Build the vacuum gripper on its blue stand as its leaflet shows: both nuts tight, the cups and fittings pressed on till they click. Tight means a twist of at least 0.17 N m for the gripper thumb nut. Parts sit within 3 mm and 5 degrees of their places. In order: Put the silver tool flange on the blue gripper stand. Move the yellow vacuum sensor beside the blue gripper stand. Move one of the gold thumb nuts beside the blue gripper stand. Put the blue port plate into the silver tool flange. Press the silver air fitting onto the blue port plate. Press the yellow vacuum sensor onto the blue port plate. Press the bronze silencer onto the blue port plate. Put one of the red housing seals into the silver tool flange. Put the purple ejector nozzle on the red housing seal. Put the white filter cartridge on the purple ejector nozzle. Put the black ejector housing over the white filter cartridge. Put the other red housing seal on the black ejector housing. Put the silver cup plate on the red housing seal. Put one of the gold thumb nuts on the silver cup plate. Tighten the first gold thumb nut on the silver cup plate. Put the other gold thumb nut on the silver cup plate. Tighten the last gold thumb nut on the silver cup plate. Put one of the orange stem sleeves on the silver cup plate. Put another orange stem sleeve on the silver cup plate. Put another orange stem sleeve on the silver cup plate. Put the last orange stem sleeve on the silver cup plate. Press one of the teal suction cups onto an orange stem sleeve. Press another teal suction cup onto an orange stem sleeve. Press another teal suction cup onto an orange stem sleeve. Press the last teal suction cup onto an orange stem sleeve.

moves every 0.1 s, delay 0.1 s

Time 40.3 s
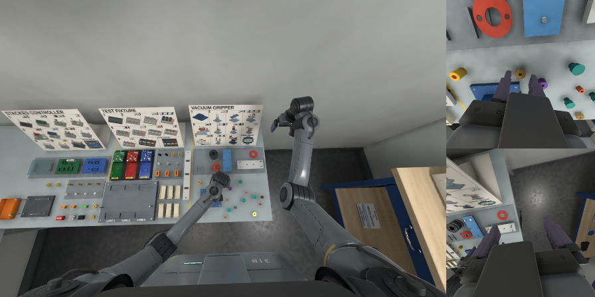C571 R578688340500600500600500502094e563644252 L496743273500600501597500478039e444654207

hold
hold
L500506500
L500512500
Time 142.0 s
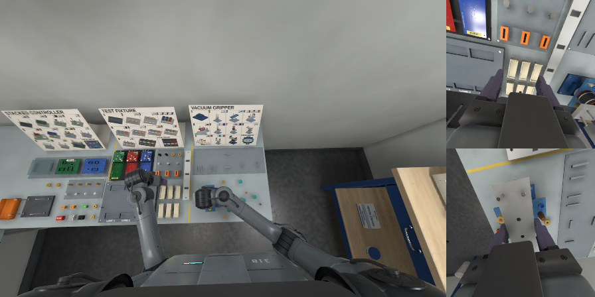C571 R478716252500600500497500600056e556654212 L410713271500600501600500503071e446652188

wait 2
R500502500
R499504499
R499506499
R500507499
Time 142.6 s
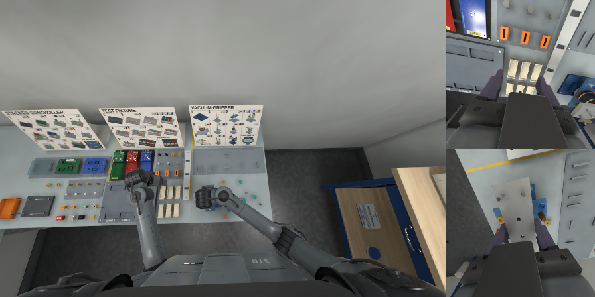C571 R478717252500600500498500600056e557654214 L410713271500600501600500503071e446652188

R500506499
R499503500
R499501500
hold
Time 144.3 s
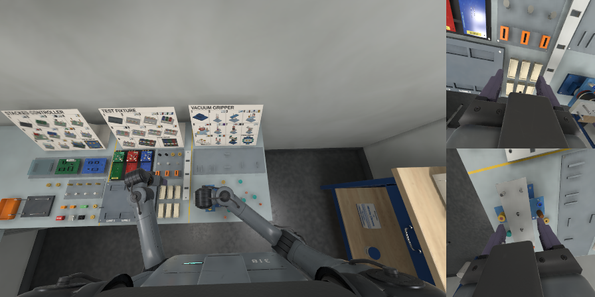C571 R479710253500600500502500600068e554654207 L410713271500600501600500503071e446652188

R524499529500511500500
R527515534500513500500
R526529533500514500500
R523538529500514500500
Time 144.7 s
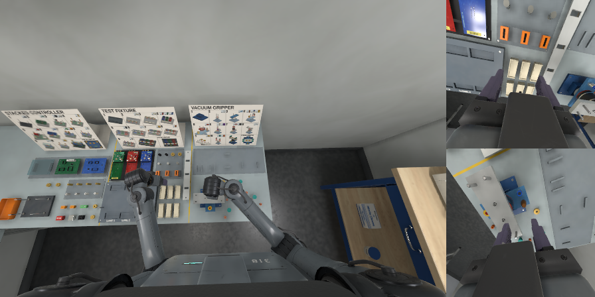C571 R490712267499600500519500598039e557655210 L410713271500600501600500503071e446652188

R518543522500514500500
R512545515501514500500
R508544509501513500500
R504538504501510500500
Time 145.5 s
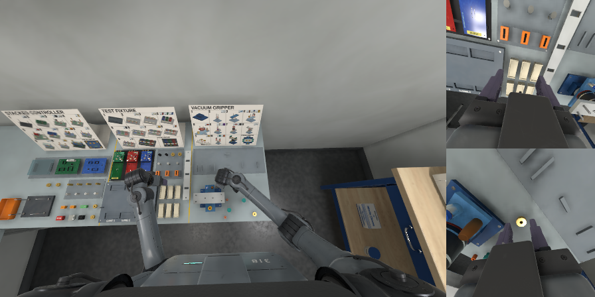C571 R498743276500600500548500588039e563654224 L410713271500600501600500503071e446652188

hold
hold
hold
R501505500
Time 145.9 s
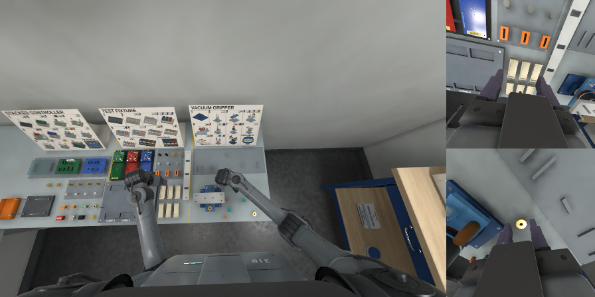C571 R498743276500600500547500588039e563654224 L410713271500600501600500503071e446652188

R501510500
R500510501
R500508501
R500505500
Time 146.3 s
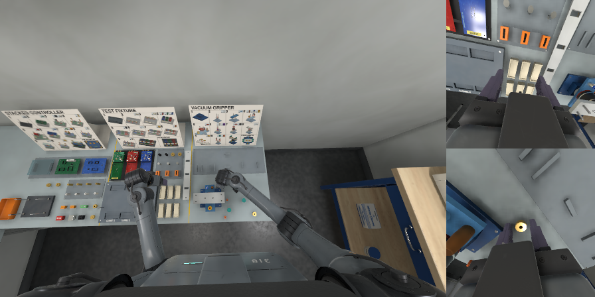C571 R498747276500600500547500588039e562653226 L410713271500600501600500503071e446652188

hold
R500500500
R500500500500501500473
hold
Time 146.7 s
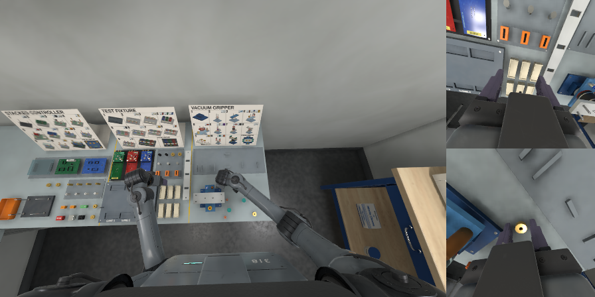C571 R498748276500600500548500588039e562653226 L410713271500600501600500503071e446652188

hold
hold
hold
hold
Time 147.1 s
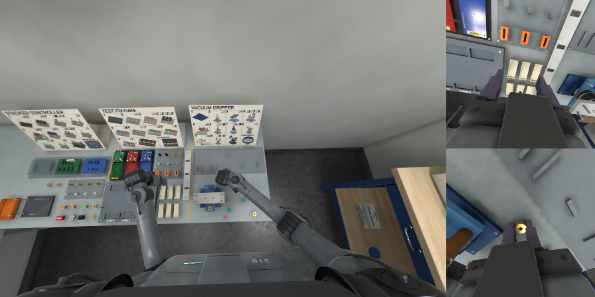C571 R498748276500600500548500588023e562653226 L410713271500600501600500503071e446652188

hold
hold
R499493501
R499486501
R500477500500506500500
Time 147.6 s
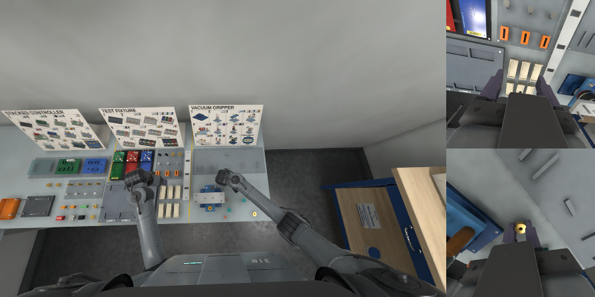C571 R498744277500600500549500587022e562653225 L410713271500600501600500503071e446652188

R499470498500512500500
R497466496500514500500
R495464494500516500500
R494463490500517500500
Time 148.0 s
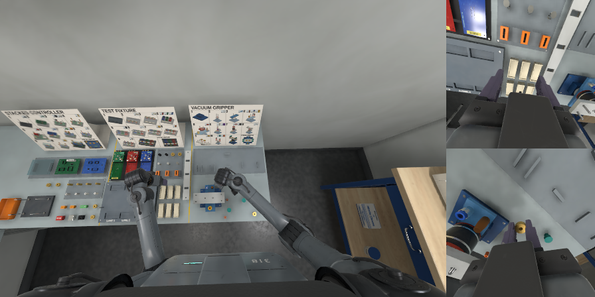C571 R497728275499600500568500573022e562654216 L410713271500600501600500503071e446652188

R492464486500517499500
R490466483500516499500
R489468480500516500500
R488472477500516500500
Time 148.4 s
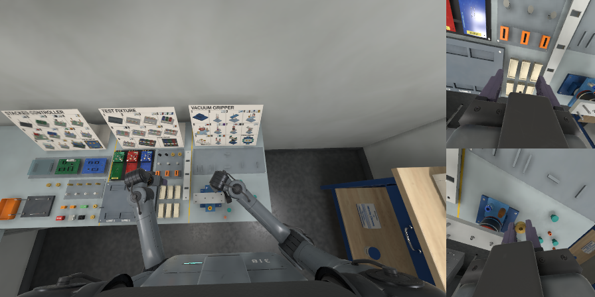C571 R493715268500600501582500557022e562655209 L410713271500600501600500503071e446652188

R486476476499516500500
R485481476499515500500
R485487477500513500500
R488495480500510500500
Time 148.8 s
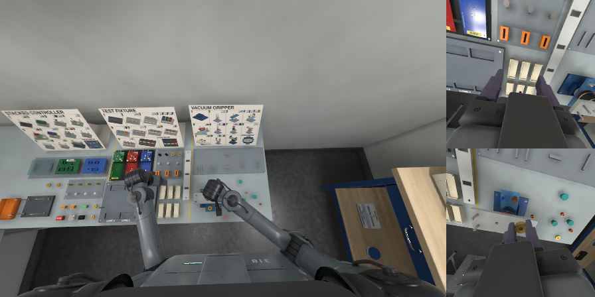C571 R486706256500600501594500535022e563654207 L410713271500600501600500503071e446652188

R491502484500508500500
R494506490500505500500
R498506497
R499505500499494500500
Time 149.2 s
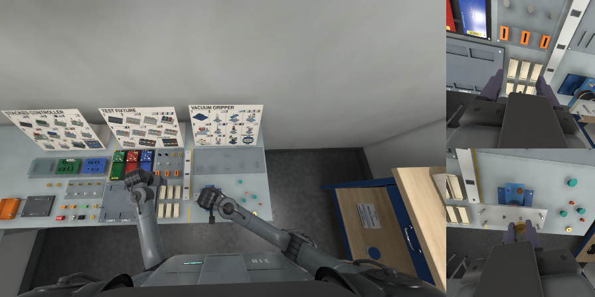C571 R484708253500600501596500529022e564654208 L410713271500600501600500503071e446652188

R499504500500484500500
R500503500500469500500
R501501500500456500500
R500500500500450500500
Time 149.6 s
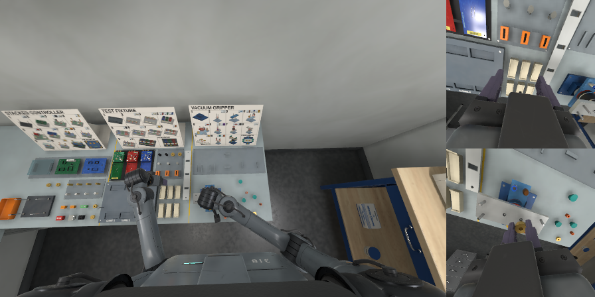C571 R484709253500600500574500567022e562654207 L410713271500600501600500503071e446652188

R500500500500449500500
R500499501500449500500
R500499501500449500500
R500500500500449500500
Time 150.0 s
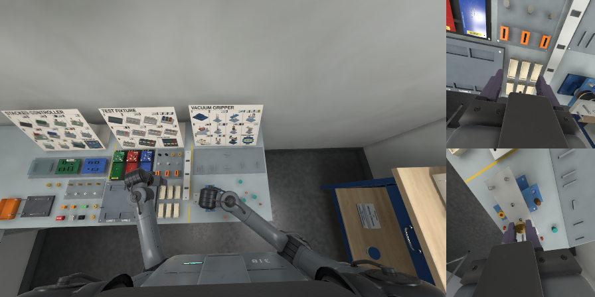C571 R483709252500600500504500600022e559654205 L410713271500600501600500503071e446652188

R500500499500449500500
R500500499500450499500
R500499500500450499500
R500500501500449500500e483498498
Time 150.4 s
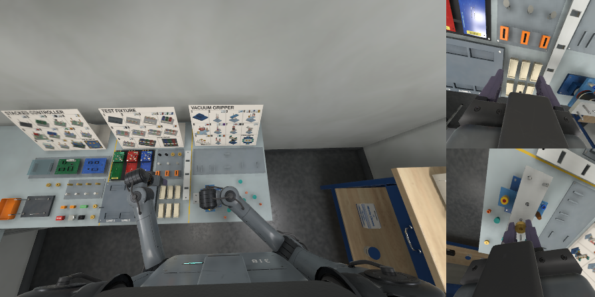C571 R483709251500600500426500567022e554654205 L410713271500600501600500503071e446652188

R500500500500449500500
R500500500500449500500e489498499
R500500500500449499500e497499500
R500500500500449500500e500500500
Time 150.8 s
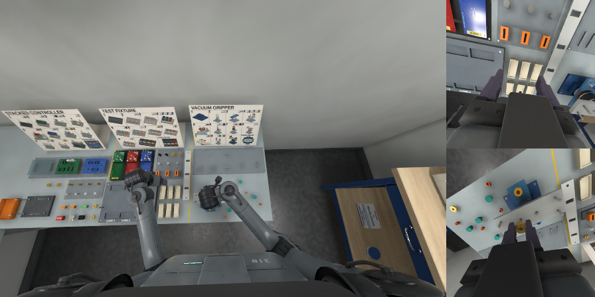C571 R484709251500600500400500504022e550654204 L410713271500600501600500503071e446652188

R500500500500450500500e501500500
R500500500500449500500e500500500
R500499500500449500500e500500500
R500499500500449500500e500500499
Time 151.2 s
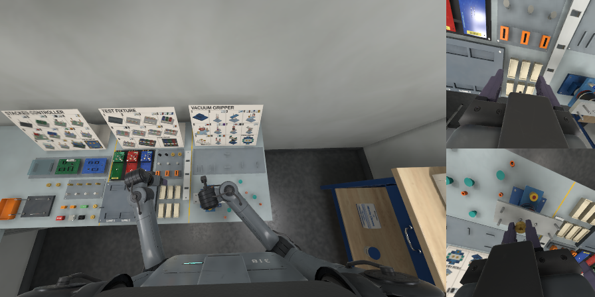C571 R485709251500600500433500426022e550654204 L410713271500600501600500503071e446652188

R500500500500451500500e499500500
R499502500500463500500
R499504500500478500500
R500506501500489500500e506501506
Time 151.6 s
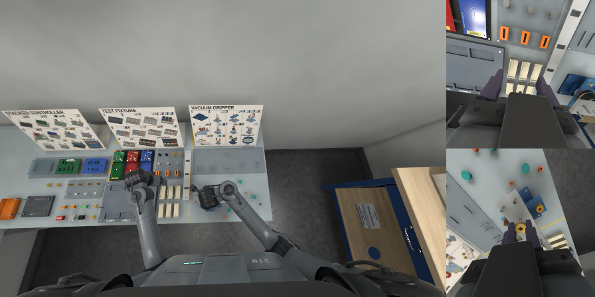C571 R485710251500600500473500404022e549654206 L410713271500600501600500503071e446652188

R501507501e510502507
R501505500e508501506
R500503500
R500502500
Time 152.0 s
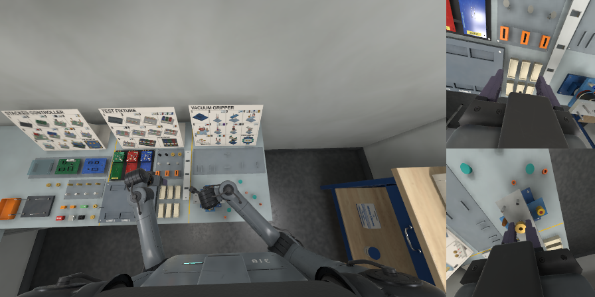C571 R485712251500600500476500403022e552654208 L410713271500600501600500503071e446652188

hold
hold
R499502500
R499504500
R500505501
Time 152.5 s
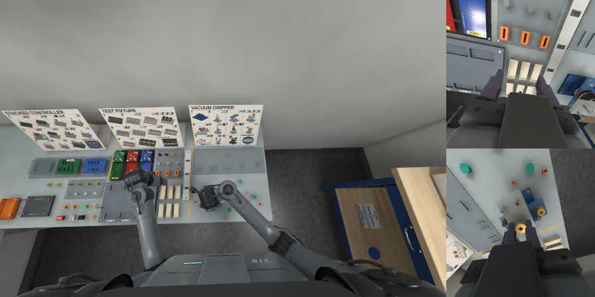C571 R485713251500600500476500403022e553654210 L410713271500600501600500503071e446652188

R501505501
R501504500
R500504499
hold
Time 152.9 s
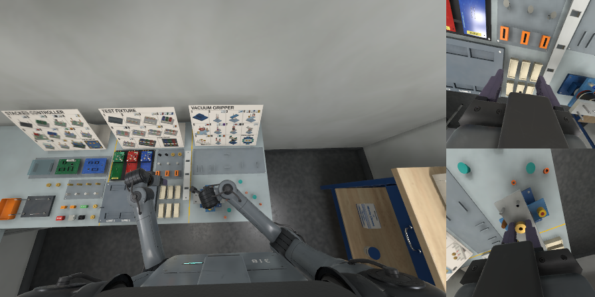C571 R485715251500600500476500403022e555654212 L410713271500600501600500503071e446652188

hold
R499501500500507500500
R499501500500517500500
R500502499500532500500
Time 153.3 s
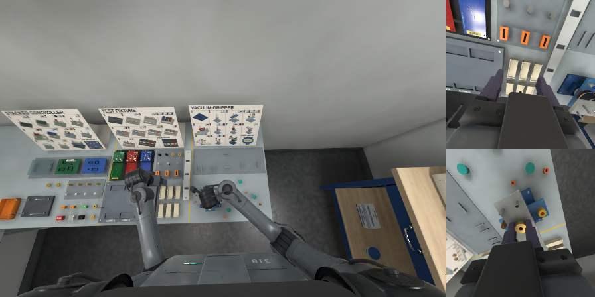C571 R485715251500600500469500405022e555654211 L410713271500600501600500503071e446652188

R500502499500546501500
R499501499500553500500
R499501499500554500500
R499501499500554501500
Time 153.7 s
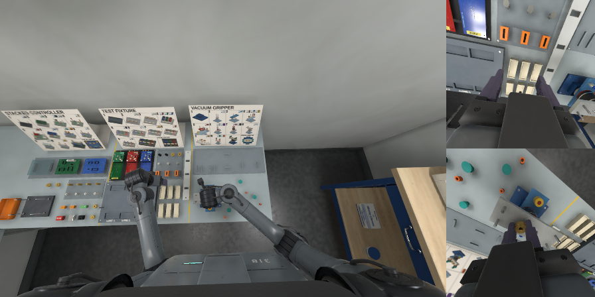C571 R484715251501600500415500447022e559655209 L410713271500600501600500503071e446652188

R499501499500554501500
R499501499500554500500
R499501499500554500500
R499501499500554501500
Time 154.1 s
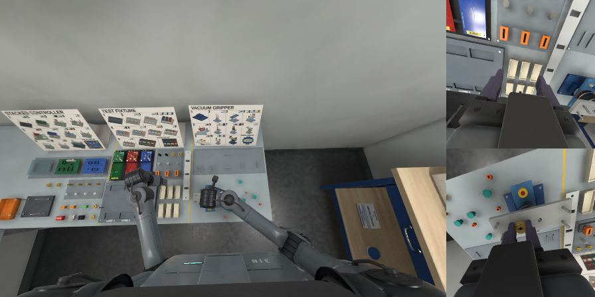C571 R484715251500600500403500525022e562655209 L410713271500600501600500503071e446652188

R499501499500554501500
R498501499500554500500
R498501500500554500500
R499501499500554501500
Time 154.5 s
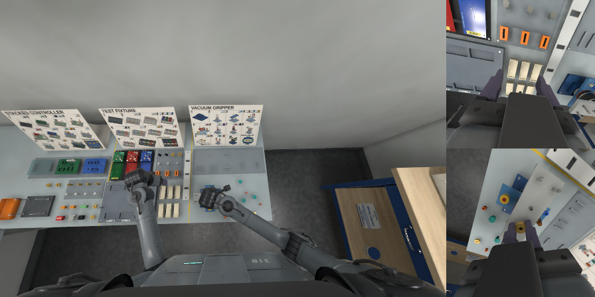C571 R483715252501600500452500588022e564655209 L410713271500600501600500503071e446652188

R499501499500554501500
R498501500500554501500
R498501500500554500500
R498501500500554500500
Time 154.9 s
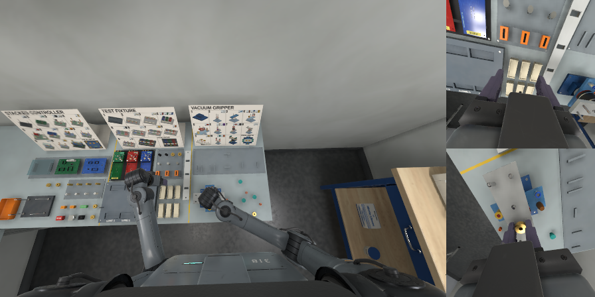C571 R484715253500600500541500591022e563655210 L410713271500600501600500503071e446652188

R498501500500554501500
R499501500500554501500e492500506
R499501500500553500500
R498501500500554500500
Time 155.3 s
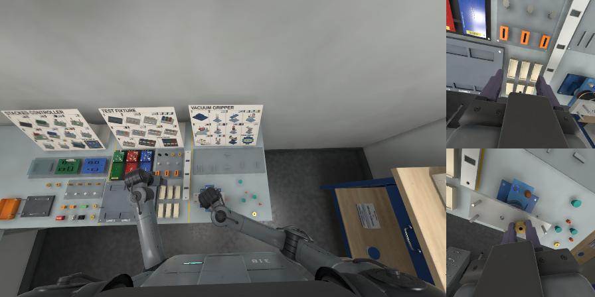C571 R484715253500600500595500533022e561655213 L410713271500600501600500503071e446652188

R499501500500554500500
R499501500501554500500
R499500500500554500500
R499500500500554500500e492499501
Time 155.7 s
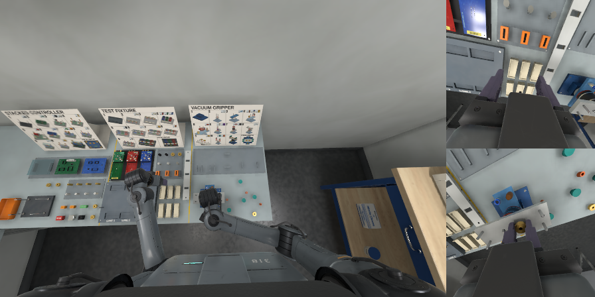C571 R485715252500600500588500453022e556654215 L410713271500600501600500503071e446652188

R499500500500554500500e496499499
R499500500500554501500e499500498
R499500500500553500500e500501500
R499500500500553500500e500500498
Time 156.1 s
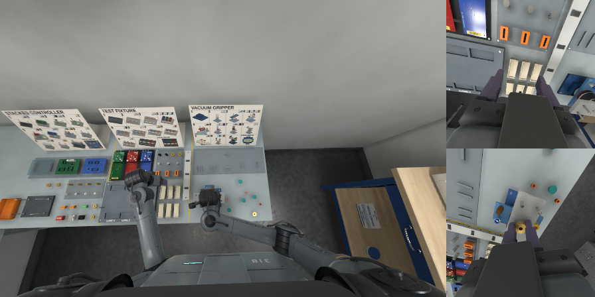C571 R485715252500600500535500406022e556655216 L410713271500600501600500503071e446652188

R500500499500554500500e500500497
R500500499500554501500e500500499
R499500500500551500500e500501500
R499500500500537500500
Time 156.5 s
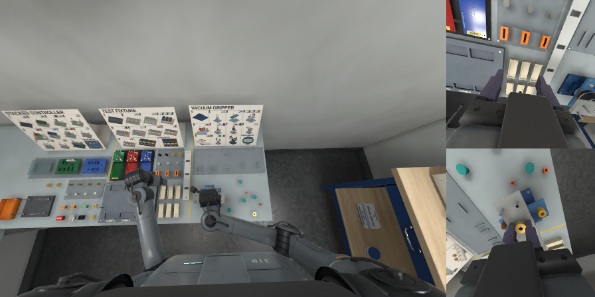C571 R485715251500600500448500415022e556655216 L410713271500600501600500503071e446652188

R500500500500523500500
R499500500500511500500
hold
hold
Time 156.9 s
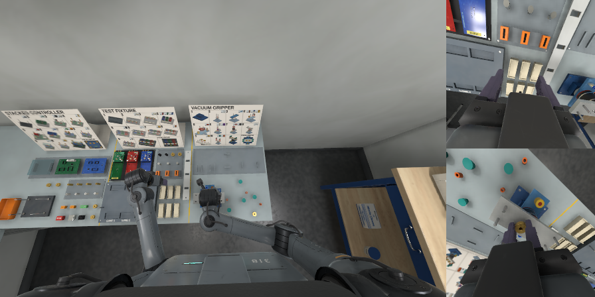C571 R484715251500600500431500428022e555654216 L410713271500600501600500503071e446652188

hold
R500500500500500500514
R500500500500500500508
hold
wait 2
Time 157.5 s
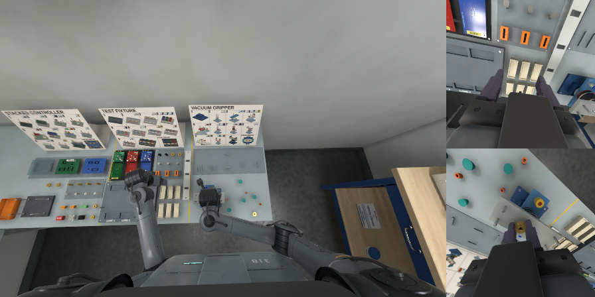C571 R484715251500600500431500428031e555654216 L410713271500600501600500503071e446652188

hold
R500501500500496500500
R500501500500489500500
R500500500500476500500
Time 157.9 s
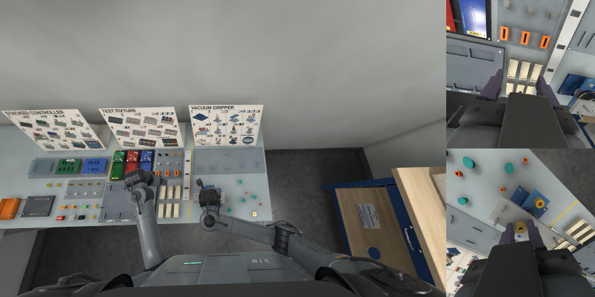C571 R484715251500600500437500422030e555654216 L410713271500600501600500503071e446652188

R501500500500460500500
R500500500500450500500
R500500499500448501500
R500499500500447501500
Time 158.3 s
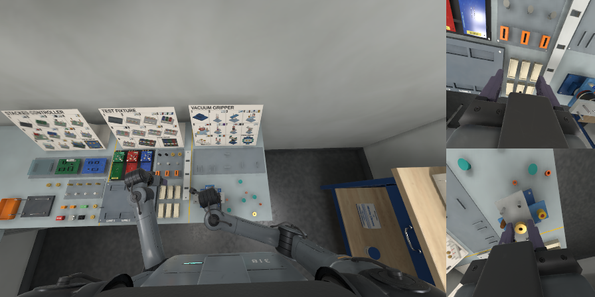C571 R485715251500600500502500400030e559655213 L410713271500600501600500503071e446652188

R500500500500447500500
R500500500500447500500
R499500500500447500500
R500500500500447500500
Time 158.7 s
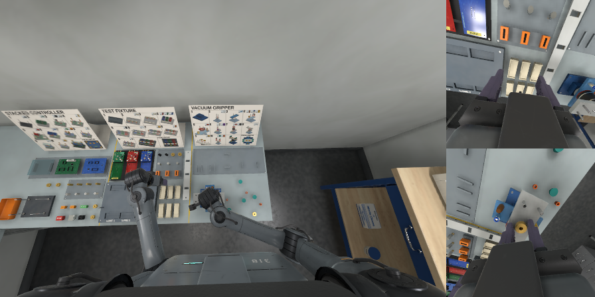C571 R485715252500600501581500441030e563655212 L410713271500600501600500503071e446652188

R500500500500447500500
R500501500499448500500
R500501500499448500500
R500500500500447500500
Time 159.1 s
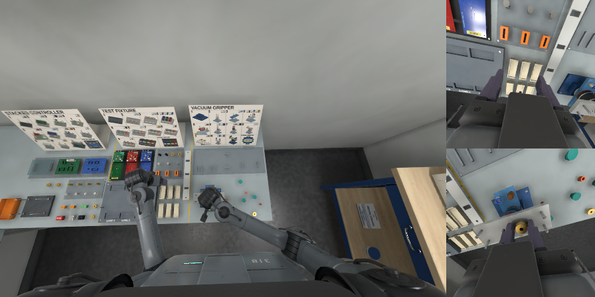C571 R484716253500600500600500508030e564655210 L410713271500600501600500503071e446652188

R501499500500447500500
R500499500500447500500
R499500500500447500500
R499500500499447500500
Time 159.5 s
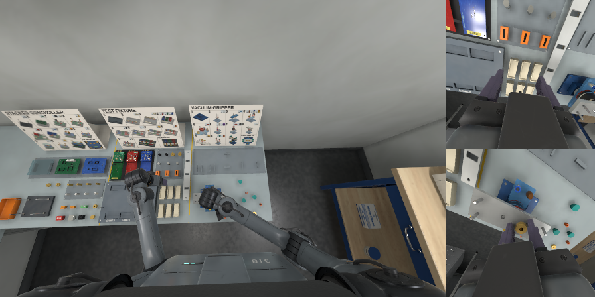C571 R483715253500600501562499579030e564655209 L410713271500600501600500503071e446652188

R500500500499447500500
R500500500500447500500
R500500500500447500500
R500500500500448500500
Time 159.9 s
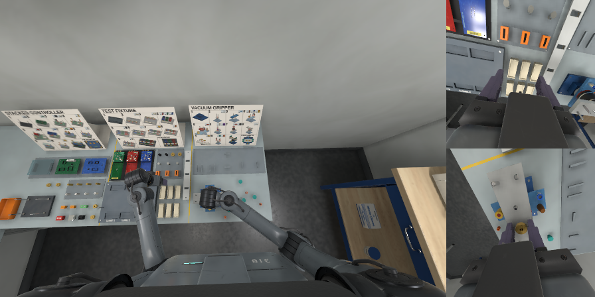C571 R483715252500600500484500599030e561655209 L410713271500600501600500503071e446652188

R500500500500448500500
R500500500500447500500e487500506
R500500500500447500500
R500500501500447500500
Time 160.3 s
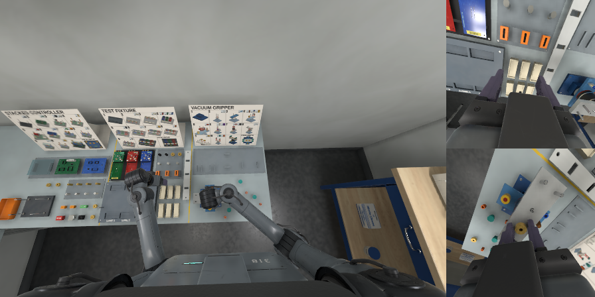C571 R483715251500600500417499556030e556655212 L410713271500600501600500503071e446652188

R500500500500447499500e490499503
R500499500500447499500e495499500
R500500499500447500500e498499499
R500500500500448500500e499500500
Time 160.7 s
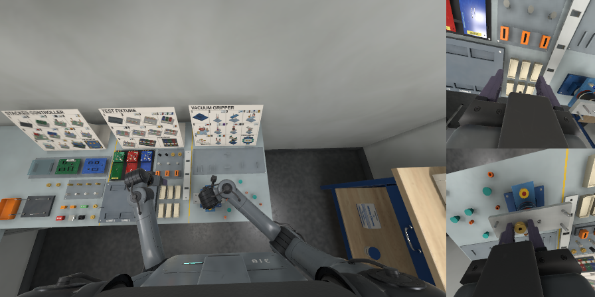C571 R484715250500600500405500469030e554654213 L410713271500600501600500503071e446652188

R500500501500447500500e500500499
R500500500500447500500e500499500
R500500500500447500500e501500500
R500500500500455500500e501500499
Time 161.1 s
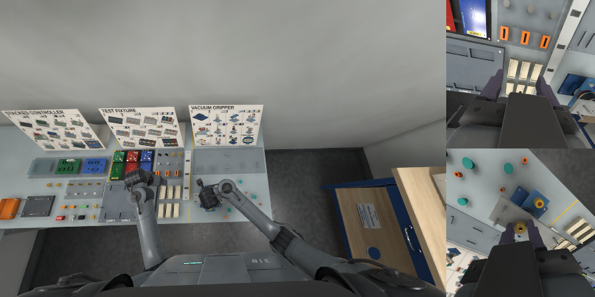C571 R485715251500600500456500410030e554654213 L410713271500600501600500503071e446652188

R500500499500469500500
R500500500500483500500
R500500501
hold
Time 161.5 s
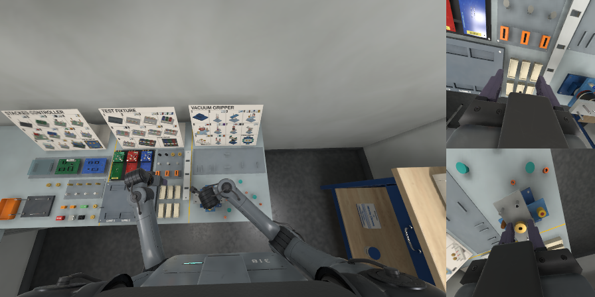C571 R485715251500600500477500403030e553654213 L410713271500600501600500503071e446652188

hold
R500500500500500500481
hold
hold
hold
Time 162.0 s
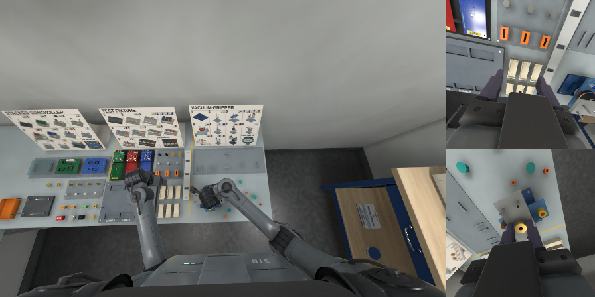C571 R485715251500600500477500403023e553654213 L410713271500600501600500503071e446652188

hold
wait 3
R500500500500507500500
R500500500500517500500
R500501499500533500500
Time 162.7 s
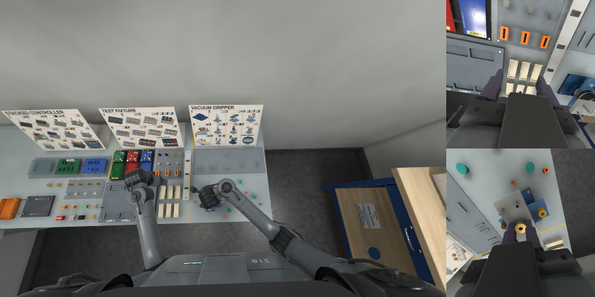C571 R485715251500600500469500405023e554654212 L410713271500600501600500503071e446652188

R500501499500546500500
R500501499500552500500
R500501499500553500500
R500501499500553500500
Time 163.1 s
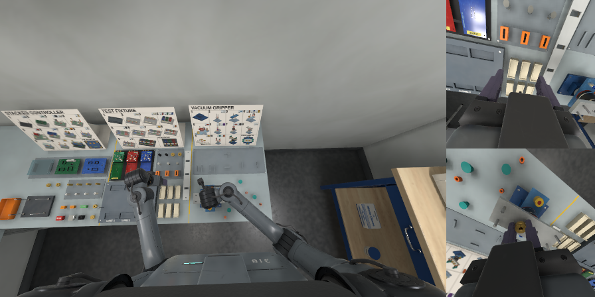C571 R484715251500600500415500447023e558655210 L410713271500600501600500503071e446652188

R500501499500553500500
R499501499500553501500
R499501499500554501500
R499501499500554500500
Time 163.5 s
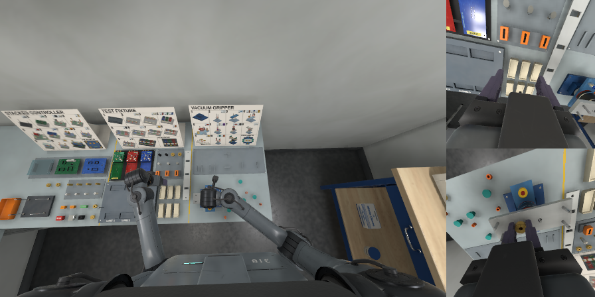C571 R484715251500600500403500526023e562655209 L410713271500600501600500503071e446652188

R499501499500553500500
R499501499500553501500
R499500499500553501500
R499500499500553501500
